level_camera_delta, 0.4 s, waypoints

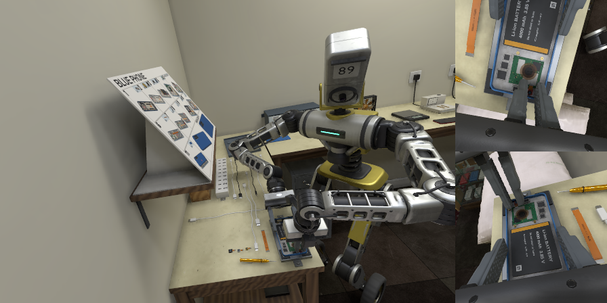R 108 579 589, 2 56 -83, -100 0 -3, 68. L 130 579 501, -8 96 25, 100 7 4, 11. Base. Camera 612, -7 41 91, 99 17 0

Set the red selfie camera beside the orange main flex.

R500505501501500500500 L500502500 B500500500
